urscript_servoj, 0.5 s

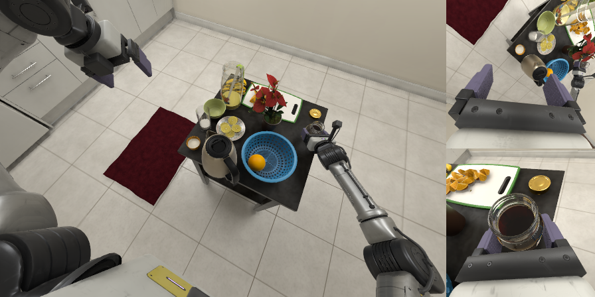R joints 54 28 -73 64 29 -15 -143, 732 -163 45, 80 38 -46, 43 -90 0, 70. L joints 96 80 -67 125 97 -99 -98, 401 386 407, 29 -4 -95, 56 -80 21, 94. Torso joints 280. Camera 213 28 687, 37 19 -91, 46 -89 0
servoj([0.9365, 0.4914, -1.2704, 1.1205, 0.5007, -0.2685, -2.5017]) # right
rq_move(66) # right
servoj([1.6702, 1.3931, -1.1738, 2.1817, 1.6874, -1.7252, -1.7036]) # left
rq_move(0) # left
set_torso([0.280])

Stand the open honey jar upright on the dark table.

servoj([0.9803, 0.5462, -1.2518, 1.2480, 0.5431, -0.3693, -2.5117]) # right
rq_move(93) # right
servoj([1.6718, 1.3916, -1.1728, 2.1795, 1.6883, -1.7274, -1.7042]) # left
